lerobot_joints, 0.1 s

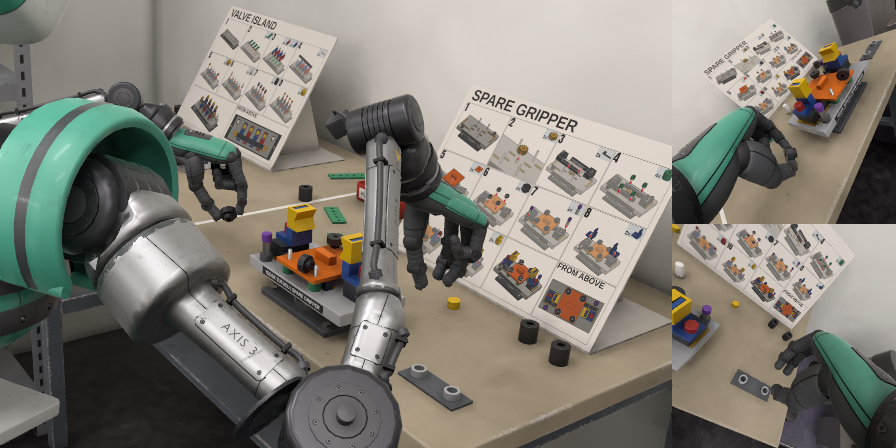R joints -16 58 53 136 55 -101 41, 365 -443 154, 0 0 -100, 87 -50 0, 19, tips 15 30 124, 24 64 125, 6 64 125, -10 40 66, -22 39 59. L joints 71 29 -60 92 83 -53 -15, 546 -57 96, 4 -31 -95, -40 86 -30, 10, tips 16 -29 124, 15 -63 125, 7 -45 62, -10 -42 57, -22 -42 51. Torso joints 228. Base. Camera -583 -725 593, 85 37 -36, 42 -91 6
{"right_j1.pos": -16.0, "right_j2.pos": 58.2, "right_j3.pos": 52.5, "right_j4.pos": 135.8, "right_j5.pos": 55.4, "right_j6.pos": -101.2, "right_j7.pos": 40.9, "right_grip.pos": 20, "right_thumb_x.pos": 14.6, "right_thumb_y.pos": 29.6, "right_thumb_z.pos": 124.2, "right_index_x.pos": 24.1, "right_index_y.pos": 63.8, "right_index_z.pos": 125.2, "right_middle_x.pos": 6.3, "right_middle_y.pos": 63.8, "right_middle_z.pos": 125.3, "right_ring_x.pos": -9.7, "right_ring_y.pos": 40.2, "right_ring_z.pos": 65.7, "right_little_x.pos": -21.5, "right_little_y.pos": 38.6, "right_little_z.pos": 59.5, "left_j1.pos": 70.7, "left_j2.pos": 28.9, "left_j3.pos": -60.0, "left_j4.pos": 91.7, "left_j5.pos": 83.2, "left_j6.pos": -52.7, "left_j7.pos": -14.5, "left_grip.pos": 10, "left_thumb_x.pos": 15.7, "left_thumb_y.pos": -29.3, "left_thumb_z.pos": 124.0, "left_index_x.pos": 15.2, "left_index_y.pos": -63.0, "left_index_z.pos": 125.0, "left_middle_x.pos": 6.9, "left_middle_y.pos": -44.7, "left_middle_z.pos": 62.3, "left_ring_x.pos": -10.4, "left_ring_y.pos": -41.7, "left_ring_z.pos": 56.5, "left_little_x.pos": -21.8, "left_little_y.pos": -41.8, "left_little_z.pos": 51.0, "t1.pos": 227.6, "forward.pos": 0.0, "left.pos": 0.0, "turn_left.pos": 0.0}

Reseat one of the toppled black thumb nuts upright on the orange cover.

{"right_j1.pos": -16.0, "right_j2.pos": 58.1, "right_j3.pos": 52.5, "right_j4.pos": 135.8, "right_j5.pos": 55.4, "right_j6.pos": -101.1, "right_j7.pos": 40.9, "right_grip.pos": 20, "right_thumb_x.pos": 14.6, "right_thumb_y.pos": 29.3, "right_thumb_z.pos": 124.3, "right_index_x.pos": 24.0, "right_index_y.pos": 63.7, "right_index_z.pos": 125.2, "right_middle_x.pos": 6.2, "right_middle_y.pos": 64.5, "right_middle_z.pos": 125.2, "right_ring_x.pos": -9.7, "right_ring_y.pos": 40.2, "right_ring_z.pos": 65.5, "right_little_x.pos": -21.3, "right_little_y.pos": 38.7, "right_little_z.pos": 59.6, "left_j1.pos": 71.0, "left_j2.pos": 28.7, "left_j3.pos": -60.6, "left_j4.pos": 94.5, "left_j5.pos": 81.4, "left_j6.pos": -51.9, "left_j7.pos": -19.5, "left_grip.pos": 0, "left_thumb_x.pos": 17.0, "left_thumb_y.pos": -43.2, "left_thumb_z.pos": 120.0, "left_index_x.pos": 17.1, "left_index_y.pos": -49.3, "left_index_z.pos": 120.7, "left_middle_x.pos": 6.8, "left_middle_y.pos": -44.8, "left_middle_z.pos": 62.2, "left_ring_x.pos": -10.4, "left_ring_y.pos": -43.6, "left_ring_z.pos": 55.6, "left_little_x.pos": -21.2, "left_little_y.pos": -41.2, "left_little_z.pos": 50.9, "t1.pos": 227.5, "forward.pos": -0.1, "left.pos": -0.1, "turn_left.pos": 0.0}
